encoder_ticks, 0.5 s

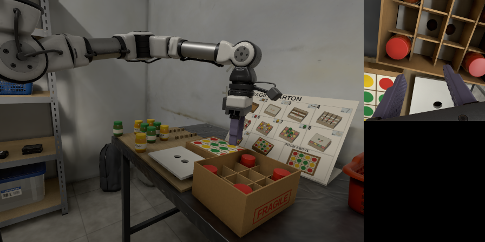R joints -21 104 96 95 77 82 -7, 723 -235 148, 0 0 -100, -91 -42 0, 54. Torso joints 597. Base. Camera 300 -546 302, 58 79 -22, 81 -58 6
1803,3230,3146,3131,2922,2984,1973,54,597,0,0,2048

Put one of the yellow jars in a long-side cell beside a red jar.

1580,3234,3109,3337,2938,2973,2197,54,597,0,0,2048
